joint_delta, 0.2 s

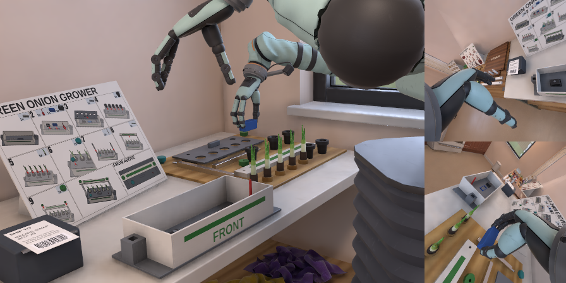R joints -13 60 20 112 113 -90 -13, 330 -426 154, -1 -1 -100, 70 72 -1, 45, tips 13 10 105, 20 67 105, 5 67 105. L joints 71 48 -43 119 103 -131 119, 457 114 335, 0 0 -100, -100 0 0, 81, tips 13 10 103, 18 -89 104, 3 -90 105. Torso joints 359. Base. Camera 454 818 421, -2 -97 -25, -100 3 -5

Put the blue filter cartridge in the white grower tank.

R562491422554432525590485t500518497i499491499m500490498 L501500500500501500500500 B500500500
